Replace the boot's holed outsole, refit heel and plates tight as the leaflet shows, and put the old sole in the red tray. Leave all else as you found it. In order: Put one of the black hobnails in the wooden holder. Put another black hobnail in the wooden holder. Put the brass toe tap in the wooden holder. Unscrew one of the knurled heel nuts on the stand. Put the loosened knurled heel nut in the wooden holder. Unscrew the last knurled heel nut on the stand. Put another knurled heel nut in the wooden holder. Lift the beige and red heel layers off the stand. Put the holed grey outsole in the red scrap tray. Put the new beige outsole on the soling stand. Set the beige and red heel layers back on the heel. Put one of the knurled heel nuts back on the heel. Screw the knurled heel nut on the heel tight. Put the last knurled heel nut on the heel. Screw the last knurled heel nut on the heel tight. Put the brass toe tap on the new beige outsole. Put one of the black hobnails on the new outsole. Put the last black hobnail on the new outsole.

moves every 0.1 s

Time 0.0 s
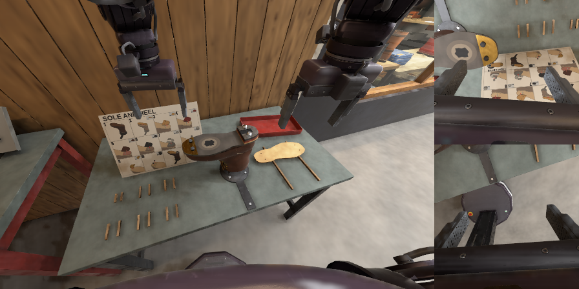C546 R551552318500600500600500508110e593487254 L462557333500600500400500493110e419490270

R499499499 L499500499
R499498499 L499498499
R500493498e499494502 L500493498e501494501
R500487498e500487502 L500487498e501487502
R499482498e499481502 L500482498e501482502
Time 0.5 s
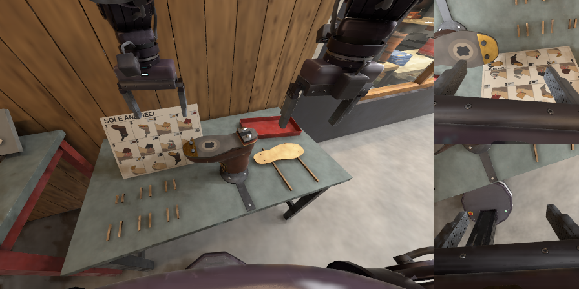C546 R551552318500600500600500508110e593487254 L462557333500600500400500493110e419490270

R499478499e497479502 L499477498e502480501
R500473499e495477501 L499473499e505478500
R500475499e496478501 L500476499e504479501
R499479499e498479502 L500479499e502481502
R499480499e499480502 L499480499e501481502
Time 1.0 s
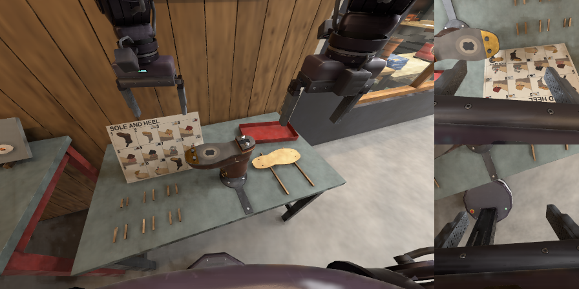C546 R551550318500600500600500508110e592487253 L462555333500600500400500493110e420490270

R500480499e499480502 L499480499e501481502
R500481498e500480503 L500481499e501481502
R499480498e500480503 L500481498e501481502
R499478498e498479502 L499478498e502480501
R499478499e498479502 L499478499e502480501
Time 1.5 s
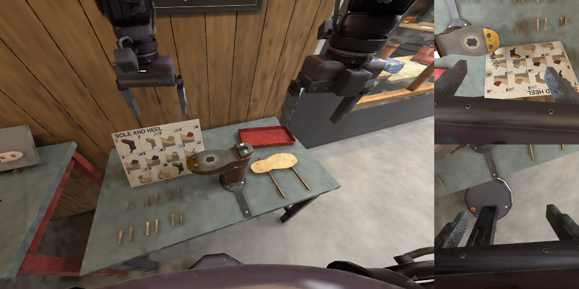C546 R551550318500600500600500508110e592487253 L462555333500600500400500493110e420490270

R499480499e499480503 L499480499e501481502
R500481499e499480503 L500481498e501481502
R500480499e499480502 L500480498e501481502
R499479498e499479502 L500480499e501481502
R499481498e500480503 L499481499e500481502
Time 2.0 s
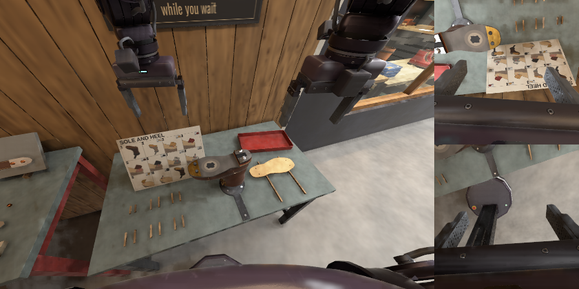C546 R551550318500600500600500508110e592486253 L462555333500600500400500493110e420489270

R499485498e502482504 L499485498e498482503
R499491498e502488504 L499491498e499488503
R500496499
hold
hold
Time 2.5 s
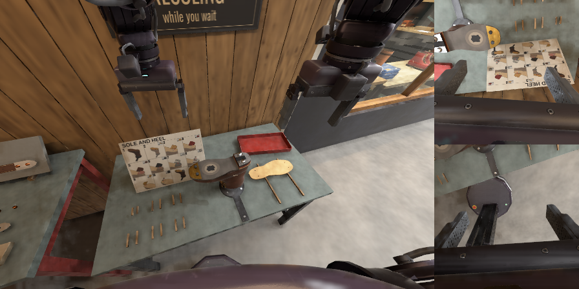C546 R551552318500600500600500508110e593487254 L462557333500600500400500493110e419490270

hold
hold
hold
R501499498
R503499499501500500500
R507498500502501501500
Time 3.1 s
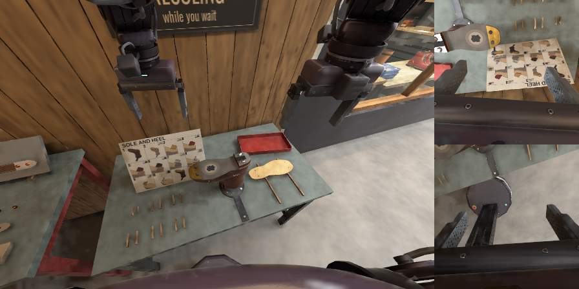C546 R552552318500600500600500508110e593487253 L462557333500600500400500493110e419490270

R511497500502502502500
R514496499502502503500e507503491
R517496499503502503500e508503487
R520496498504502503500e511506487
R522497498504502504500e513509486
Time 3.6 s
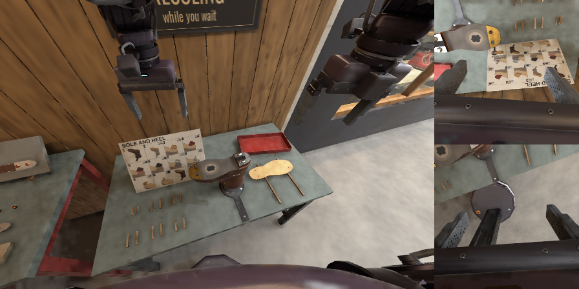C546 R560550318495600506600505504110e599490247 L462557333500600500400500493110e419490270

R524498498504502505500e514510485
R525500497504502506500e516512484
R525502496504501506500e517516484
R524505496504500506500e518519484
R523507496505500507500e519521484
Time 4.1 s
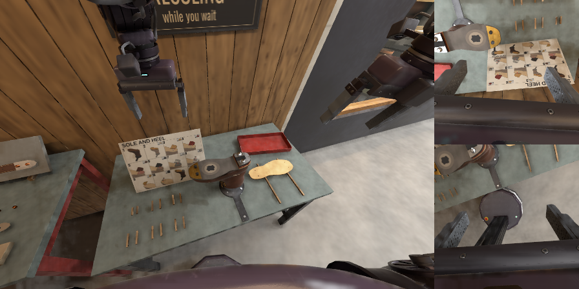C546 R573551318484598513599516503110e609499237 L462557333500600500400500493110e419490270

R520510495505499508500e520525485
R516514495504497509500e520528488
R512517496504496509500e519530491
R507520498505495509500e518532493
R500522499505493509500e517534497
